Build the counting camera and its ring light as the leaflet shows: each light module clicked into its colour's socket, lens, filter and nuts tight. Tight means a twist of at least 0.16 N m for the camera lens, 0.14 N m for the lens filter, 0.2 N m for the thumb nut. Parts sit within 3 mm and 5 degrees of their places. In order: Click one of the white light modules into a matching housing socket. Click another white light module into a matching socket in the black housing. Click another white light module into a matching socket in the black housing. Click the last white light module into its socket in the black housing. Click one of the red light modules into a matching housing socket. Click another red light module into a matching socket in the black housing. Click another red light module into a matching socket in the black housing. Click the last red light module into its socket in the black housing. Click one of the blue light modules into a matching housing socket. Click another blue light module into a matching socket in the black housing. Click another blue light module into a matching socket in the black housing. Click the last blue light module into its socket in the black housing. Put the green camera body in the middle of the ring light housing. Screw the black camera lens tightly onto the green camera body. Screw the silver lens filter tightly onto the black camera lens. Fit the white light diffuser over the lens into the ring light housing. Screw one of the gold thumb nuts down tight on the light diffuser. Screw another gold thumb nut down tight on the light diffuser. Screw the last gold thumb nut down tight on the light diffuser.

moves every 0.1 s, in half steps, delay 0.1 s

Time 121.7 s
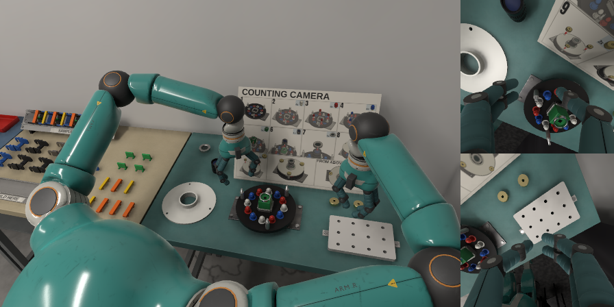C541 R559663383500600500572500430013t500485646i512515646m488515647e564615308 L485675431500600500595500532060t500539646i512462647m488462647e413601441

L428520592500440500500e425508523
L444518596498444501500e445514518
L464516593498452501500e467514511
L479518572501470502500
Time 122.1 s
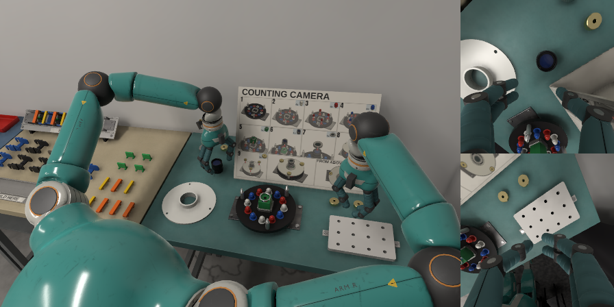C541 R559663383500600500572500430013t500485646i512515646m488515647e564616308 L472679451500600499574500567060t500539646i512462647m488462647e400603445

L489516547503488501500
L495510522
L499504506500500500500
hold
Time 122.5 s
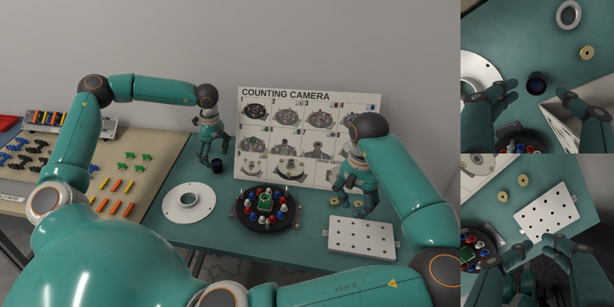C541 R559663383500600500572500430013t500485646i512515646m488515647e564616308 L471682457500600500570500571060t500539646i512462647m488462647e399605446

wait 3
L502498499
hold
L502500499
hold
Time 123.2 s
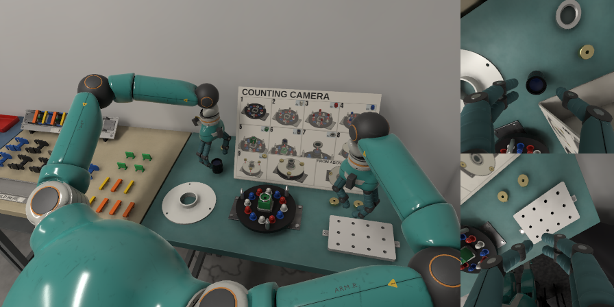C541 R559663383500600500572500430013t500485646i512515646m488515647e564616308 L471681457500600500570500571060t500539646i512462647m488462647e399605446

hold
L498514501t500496500i500505500m500504500
L498530504t500495500m500505500
L498534504t500495500i500505500m500505500
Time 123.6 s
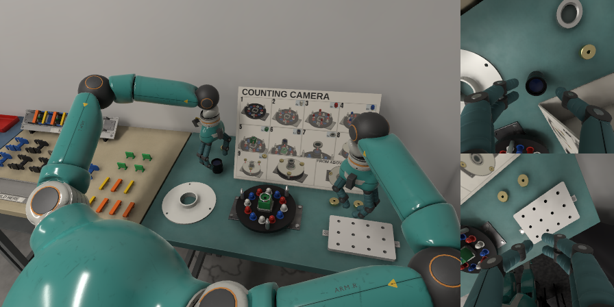C541 R559663383500600500572500430013t500485646i512515646m488515647e564616308 L471684457500600500570500571055t500536646i512465647m488464647e400606447

L498530501t500495500i500506500m500505500
L500520500t500495500i500506500m500506500
L500512500t500494500i500506500m500506500
Lt500494500i500506500m500506500
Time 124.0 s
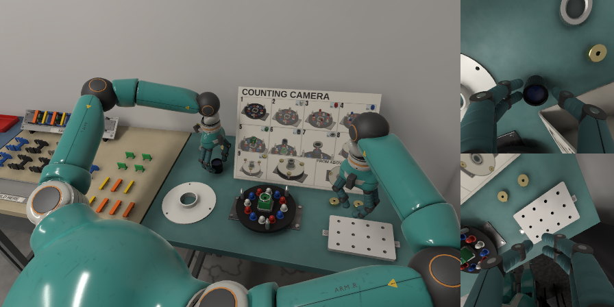C541 R559663383500600500572500430013t500485646i512515646m488515647e564616308 L471689457500600500570500571042t500530646i512471647m488471647e400609447

Lt500494500i500506500m500506500
Lt500494500i500506500m500506500
Lt500494500i500501500m500506500
Lt500497499i500503499m500502499
Lt500492497i500508498m500506498
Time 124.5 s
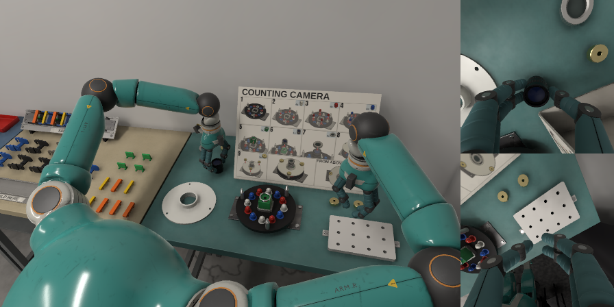C541 R559663383500600500572500430013t500485646i512515646m488515647e564616308 L471689457500600500570500571032t500525646i512475647m488476647e400609447

Lt500487495i500512496m500510496
Lm500510497
Lt500487496m500511497
Li500511497
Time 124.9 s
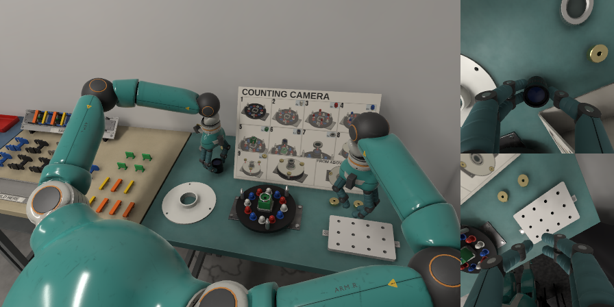C541 R559663383500600500572500430013t500485646i512515646m488515647e564616308 L471689457500600500570500571030t500524645i512477647m488477646e400609447

L500498500
L500494500
L501480497500498500500t500486495
L503462493500492500500i500512497m500511497
L515440479500468500500
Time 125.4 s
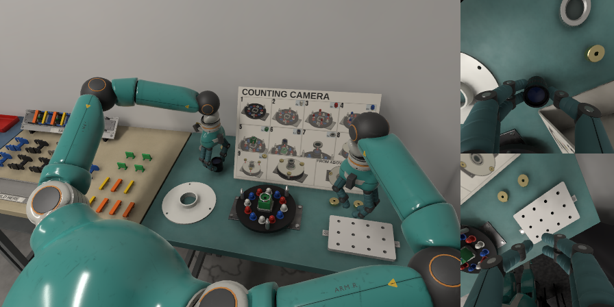C541 R559663383500600500572500430013t500485646i512515646m488515647e564616308 L471685457500600500568500573030t500523645i512477647m488477647e400607447

L530424460500442500500
L549434434500424500500e540450470
L565456415500414500500e564452463
L575472404500410500500
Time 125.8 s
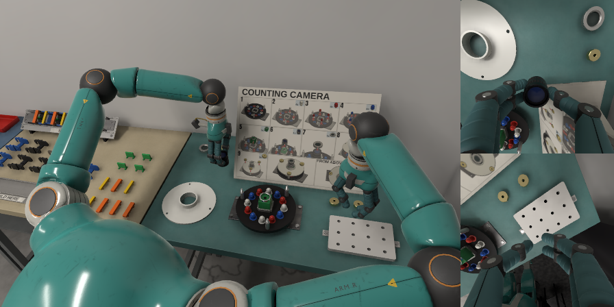C541 R559662383500600500572500430013t500485646i512515646m488515647e564615308 L481672444500600500523500597030t500523645i512477647m488477647e408597441

L575480401500408500500
L574480400499408498500
L572480401499408498500
L569482407499414498500
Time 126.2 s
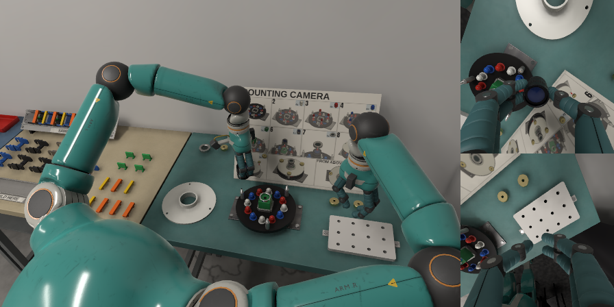C541 R559663383500600500572500430013t500485646i512515646m488515647e564615309 L497668423500600500457500590029t500523645i512477647m488477647e425590430

L561486417500426500500
L546492438500452500500
L531498459499478498500e531494467
L516500481
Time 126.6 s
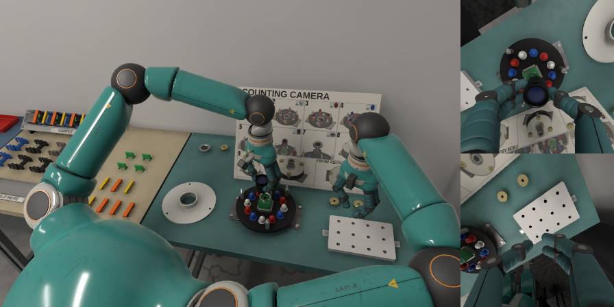C541 R559663383500600500572500430013t500485646i512515646m488515647e564616308 L507666409500600500427500568029t500523645i512477647m488477647e436588419

hold
L500500500500500500500
hold
hold
L497508502
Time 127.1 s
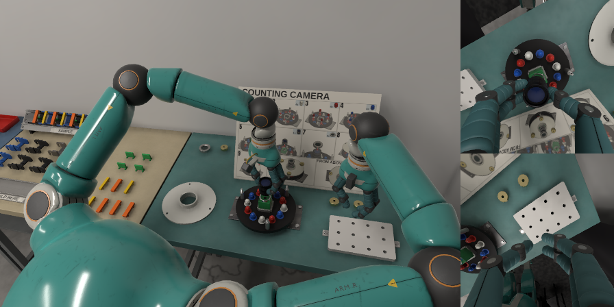C541 R559663383500600500572500430013t500485646i512515646m488515647e564616308 L508666408500600500426500568029t500523645i512477647m488477647e437588418

L493518504
L495520503
L498516501
L500512500
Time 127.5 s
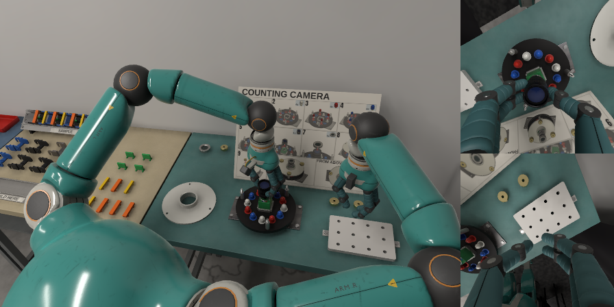C541 R559663383500600500572500430013t500485646i512515646m488515647e564616308 L507670409500600500427500568029t500523645i512477647m488477647e437589419

L500510500
L500506500
L500504500500504500500
L500502500500524500500
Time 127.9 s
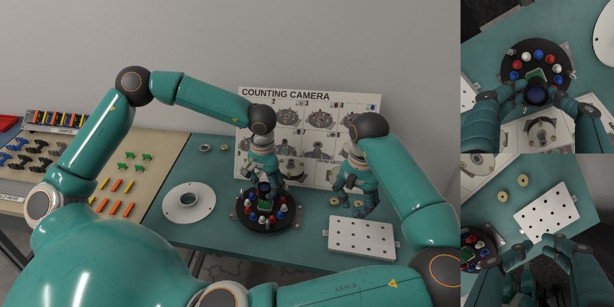C541 R559663383500600500572500430013t500485646i512515646m488515647e564616308 L507671409500600500427500569029t500523645i512477647m488477646e437590420

L498502501500550500500
L498502501500582500500
L498502501501606502500
L498502501501616502500
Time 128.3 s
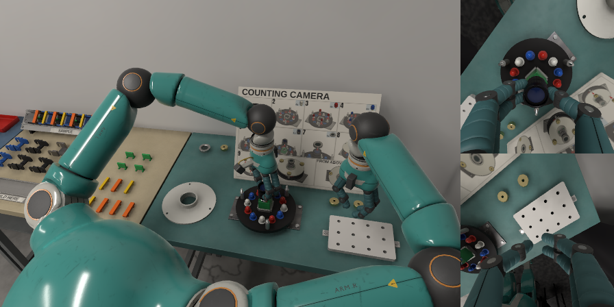C541 R559663383500600500572500430013t500485646i512515646m488515647e564616308 L507671409500600500474500597029t500523645i512477647m488477646e437594423

L499502503501618502500
L499502503501618502500
L500504500501618502500e501522513
L500504500501620502500
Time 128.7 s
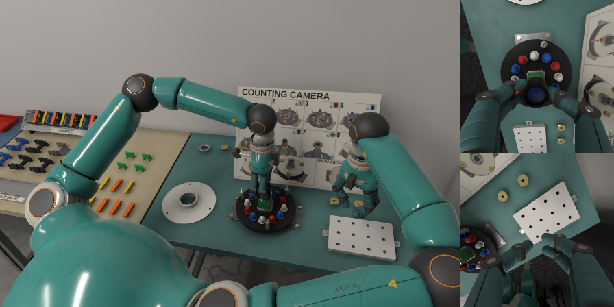C541 R559663383500600500572500430013t500485646i512515646m488515647e564615308 L508671409500600500557500582029t500523645i512477647m488477646e437599427

L500504500501620502500
L500504500499618503500
L500504500499618503500e500524512
L498504501501620502500
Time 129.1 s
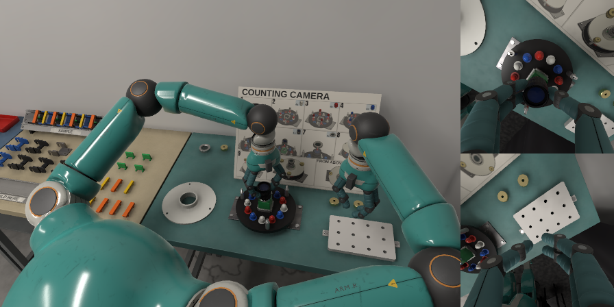C541 R559663383500600500572500430013t500485646i512515646m488515647e564616308 L508671409500600500600500508029t500523645i512477647m488477646e437604430

L498504501501620502500
L498504501499618503500e503520508
L498504501499618503500
L498504501501620502500
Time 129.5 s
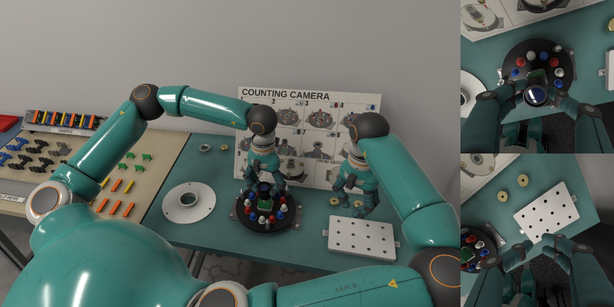C541 R559662383500600500572500430013t500485646i512515646m488515647e564615308 L508671409500600500570500428029t500524645i512478647m488477646e437609432

L498504501501620502500
L498504501501618502500e502512503
L498504501501618502500
L499504503501620502500
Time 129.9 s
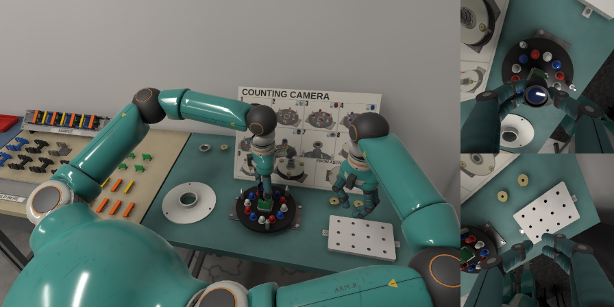C541 R559663383500600500572500430013t500485646i512515646m488515647e564616308 L508672409501600500489501401029t500524645i512478647m488477646e437612433

L499504503499620503500
L499504503499618503500
L497504502501618502500
L497504502500620500500e499512506
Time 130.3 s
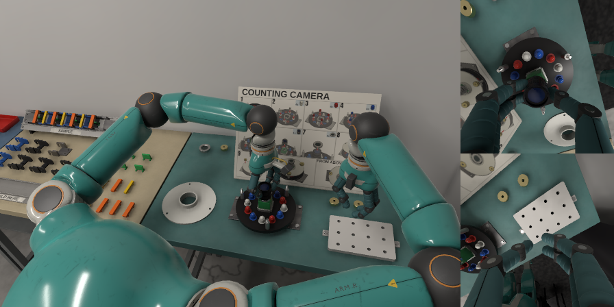C541 R559663383500600500572500430013t500485646i512515646m488515647e564615308 L508672409500600500417500445029t500524645i512478647m488477646e438616434

L497504502501612502500
L498504501501570502500
hold
hold
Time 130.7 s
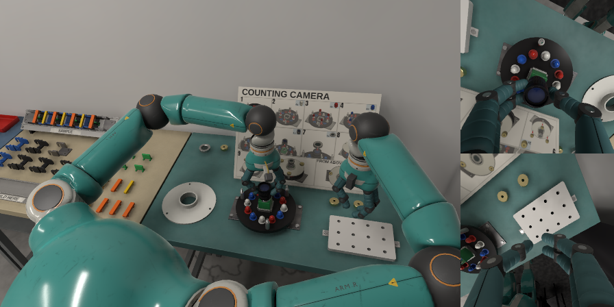C541 R559663383500600500572500430013t500485646i512515646m488515647e564615308 L508672409501600500400501495029t500524645i512478647m488477646e438617435

L499504503500500500500
hold
hold
L500500500500500500500
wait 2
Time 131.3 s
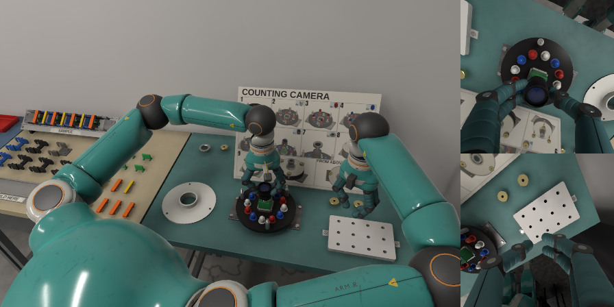C541 R559663383500600500572500430013t500485646i512515646m488515647e564615308 L508672409501600500400501496029t500524645i512478647m488477646e438618435

hold
L500500500
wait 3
Lt500487496i500510496m500509497
L500502500t500494499i500505499m500505499
L498504501501494502500t500501500i500500501m500500501
L499502503499474503500t500502500i500499500m500499500
L499500503498452501500t500503500i500498500m500498500
